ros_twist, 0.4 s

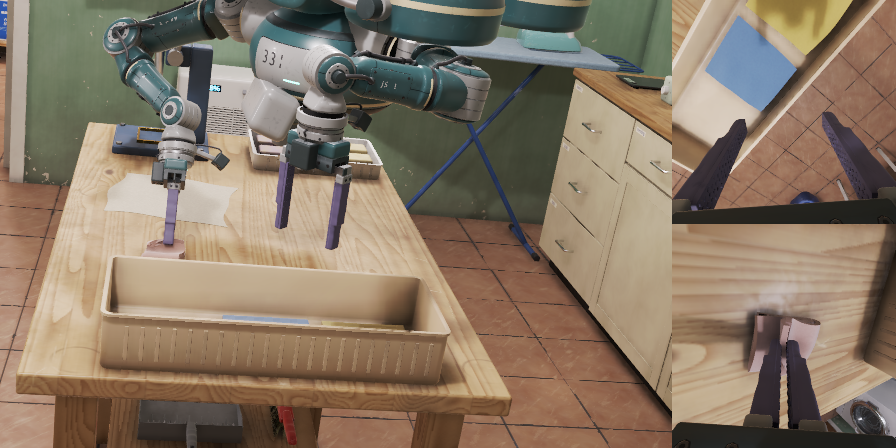R 244 -122 37, 38 34 -86, 63 59 51, 5. L 393 282 227, 0 0 -100, 0 100 0, 80. Camera 1497 1075 752, -78 -52 -35, -60 79 14

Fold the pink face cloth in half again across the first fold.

right_twist: {linear: {x: -0.001, y: 0.000, z: 0.001}, angular: {x: 0.00, y: 0.00, z: -0.02}}
right_gripper: {position: 0.014}
left_twist: {linear: {x: 0.000, y: 0.000, z: 0.000}, angular: {x: 0.00, y: 0.00, z: 0.00}}
left_gripper: {position: 0.080}
